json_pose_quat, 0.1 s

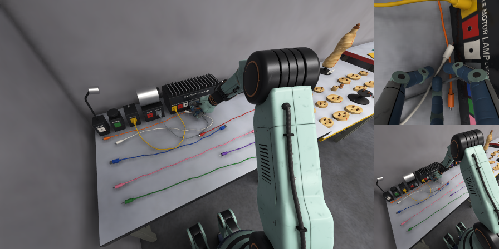R 598 -85 18, 46 36 -81, 82 -53 23, 16, tips 0 -14 147, 21 10 147, -8 6 145. Base. Camera 53 182 593, 62 -24 -75, -37 -93 0
{"arm": {"position": [0.598, -0.085, 0.018], "rotation": [0.042, -0.819, -0.483, -0.306], "gripper": 0.016, "thumb": [0.000, -0.014, 0.147], "index": [0.021, 0.010, 0.147], "middle": [-0.008, 0.006, 0.145]}, "base": [0.000, 0.000, 0.000]}

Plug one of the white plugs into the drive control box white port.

{"arm": {"position": [0.594, -0.086, 0.015], "rotation": [0.063, -0.831, -0.458, -0.309], "gripper": 0.017, "thumb": [0.000, -0.016, 0.148], "index": [0.017, 0.013, 0.145], "middle": [-0.012, 0.007, 0.146]}}
